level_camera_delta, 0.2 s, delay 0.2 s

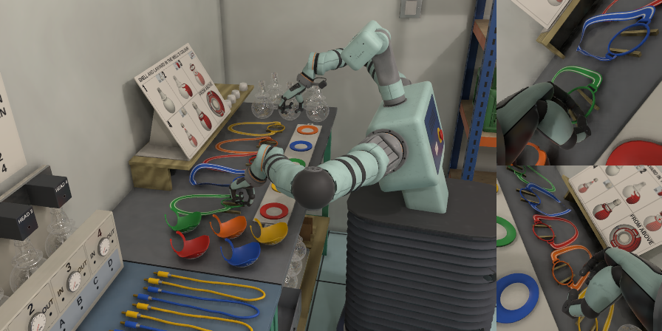R 126 673 1665, -1 100 0, -99 -1 -16, 15, tips 14 20 90, 14 59 91, 6 36 62. L -53 778 1220, 0 100 0, 91 0 -41, 0, tips 15 -32 90, 16 -43 91, 6 -38 52. Base. Camera 1596, -2 47 88, 100 5 0

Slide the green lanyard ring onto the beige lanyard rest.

R500500500500500500501t500500500i500500500m500500500 L503509498500500500500t500494497i501506496m500500500 B500500500
